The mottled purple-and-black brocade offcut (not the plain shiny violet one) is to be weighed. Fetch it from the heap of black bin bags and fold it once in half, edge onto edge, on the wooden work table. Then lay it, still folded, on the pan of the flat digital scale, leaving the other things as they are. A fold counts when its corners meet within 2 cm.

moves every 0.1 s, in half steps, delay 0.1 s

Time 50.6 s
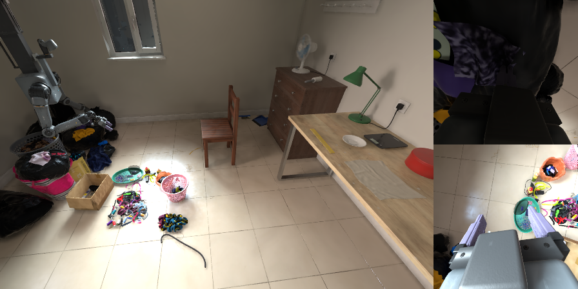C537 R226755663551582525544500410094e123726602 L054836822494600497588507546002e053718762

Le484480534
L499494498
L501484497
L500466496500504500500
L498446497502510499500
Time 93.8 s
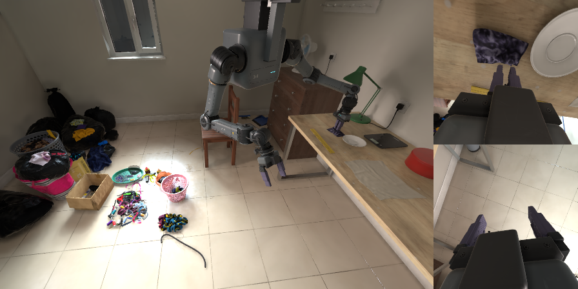C537 R571664397534582454420500440094e492635486 L731690551500600500510500400015e671601587

L505498509500536500500
L505498509500534500500
L503498510500534500500
L503500510500536500500
L506498510500536500500
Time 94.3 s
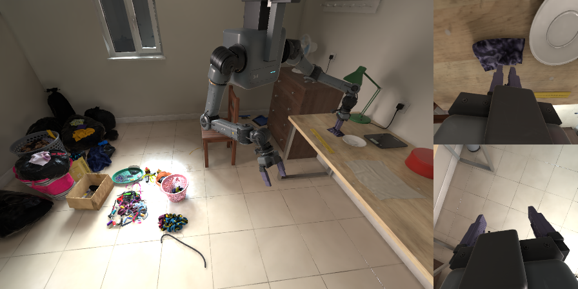C537 R571664397534582454420500440094e492635486 L732690554500600500476500403015e672598589

L506498510500534500500
L503498510500534500500
L503498510500536500500
L503498510500536500500
L506498510500536500500
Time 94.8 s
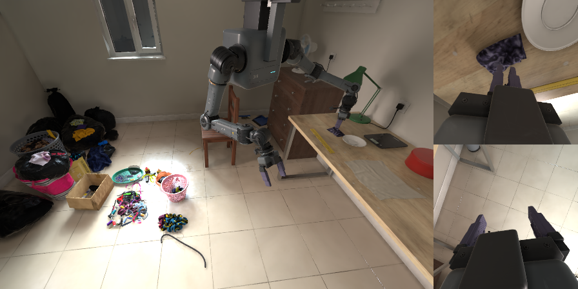C537 R571664397534582454420500440094e492635486 L733689557500600500444500417015e674595590

L505500509500536500500
L505498509500534500500
L503498510500534500500
L504498511500536500500
L503498510500534500500
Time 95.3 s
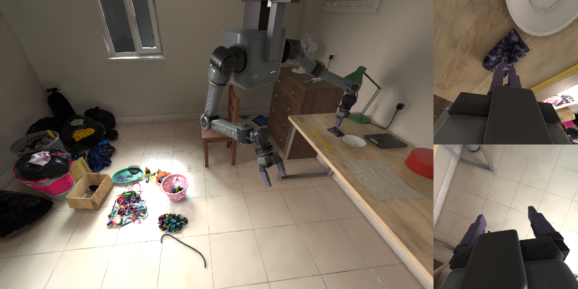C537 R571664397534582454420500440094e492635486 L734689559500600500420500441015e675591591

L504498507500528500500
L503500505500522500500
L502500503500514500500
hold
hold
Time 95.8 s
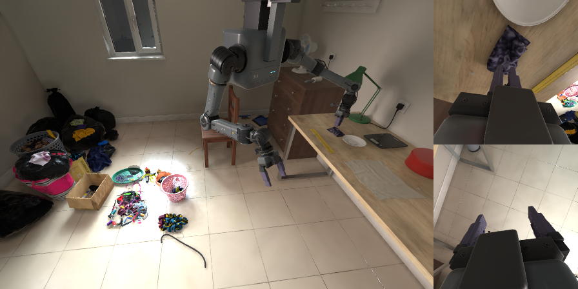C537 R571664397534582454420500440094e492635486 L735688561500600500410500456015e676590591

L496506505500508500519
L491510509500518500500
L488516511500528500500
L487518514502534499500
L485520515501536497500
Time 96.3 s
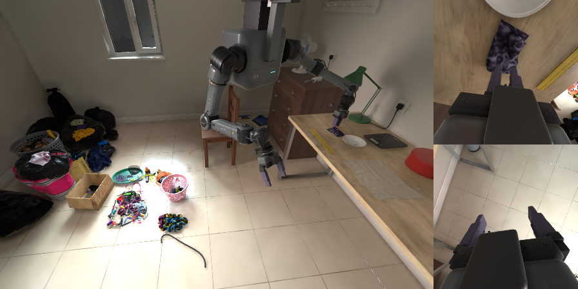C537 R571664397534582454420500440094e492635486 L733692563500600501403500474034e675589593

L485520515499536498500
L489524513500528500500
L493528508500518500500
L495530503500510500500
L498526501
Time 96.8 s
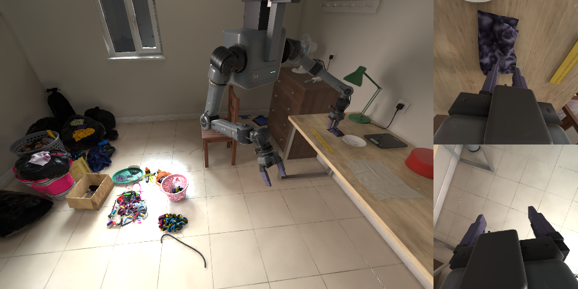C537 R571664397534582454420500440094e492635486 L730699566501600500400501497034e674590594

L500520500
L500512500
L500506500
hold
hold
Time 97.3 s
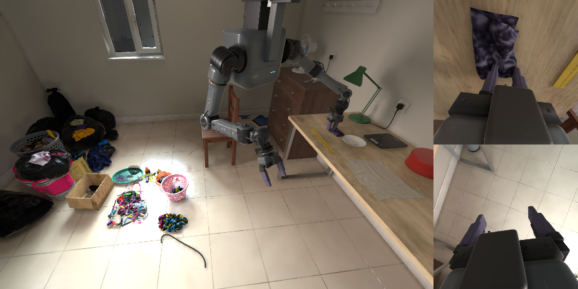C537 R571664397534582454420500440094e492635486 L730702566501600500400501497034e673593593

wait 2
L502504499
L502506499
L500508500
L498508501
hold
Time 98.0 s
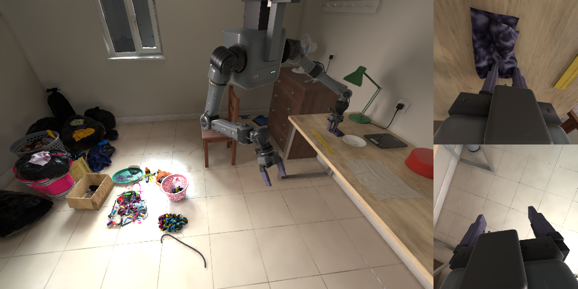C537 R571664397534582454420500440094e492635486 L730702566501600500400501497034e673593592

L498508501500500500496
hold
hold
L496506500
hold
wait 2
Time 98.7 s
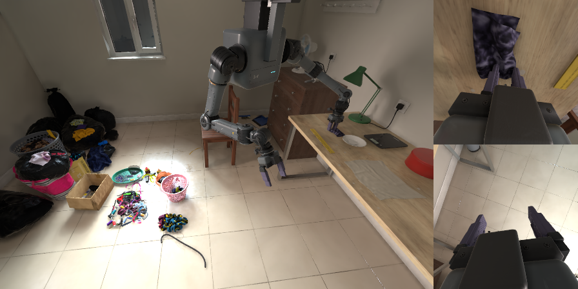C537 R571664397534582454420500440094e492635486 L731702566501600500400501497030e673593592

L496508500
L496508500500500500496
hold
hold
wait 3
L496506500500500500496
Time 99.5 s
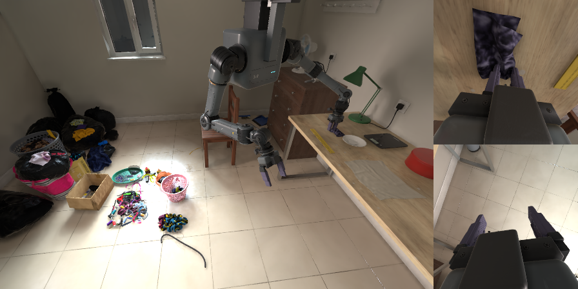C537 R571664397534582454420500440094e492635486 L731702566501600500400501497026e673593592

hold
L496508500500500500497
hold
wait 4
L497500499500500500496
L496498500500500500490
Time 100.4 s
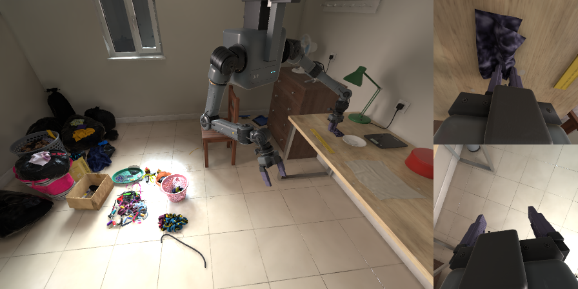C537 R571664397534582454420500440094e492635486 L731702566501600500400501497020e673593592

hold
hold
L500500500500500500497
L500500500
L500500500500500500506
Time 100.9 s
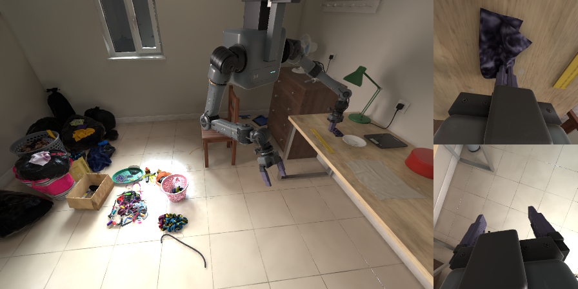C537 R571664397534582454420500440094e492635486 L730702566501600500400501497004e673593593

hold
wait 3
L500500500500500500497
hold
hold
hold
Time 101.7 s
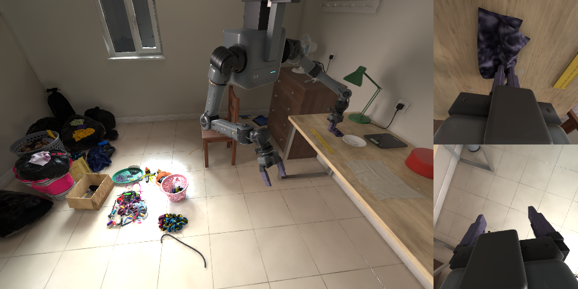C537 R571664397534582454420500440094e492635486 L730702566501600500400501497010e673593593

L500500500500500500506
hold
hold
L500496500500500500514
L500492500
L500492500
